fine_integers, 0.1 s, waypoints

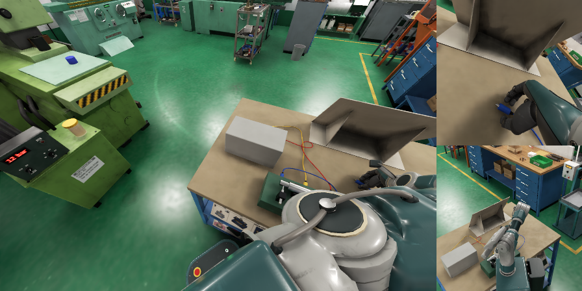R 25 -713 16, 11 4 -99, 22 -98 -1, 30, tips 15 24 124, 24 69 126, 6 69 125, -10 40 66, -22 39 59. Base. Head -30 52. Camera 114 -44 616, 53 -30 -79, -50 -87 0
2547,-71296,1624,-30915,-3350,-1837,2963,1452,2440,12447,2366,6889,12575,618,6916,12535,-1017,3990,6611,-2157,3942,5942,0,0,0,-5224,9085

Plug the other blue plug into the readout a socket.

2525,-71283,1540,-30922,-3206,-1822,1789,1452,3040,12447,2368,6190,12579,645,6413,12526,-1025,4016,6554,-2096,3947,5886,-16,34,2,-5202,9083
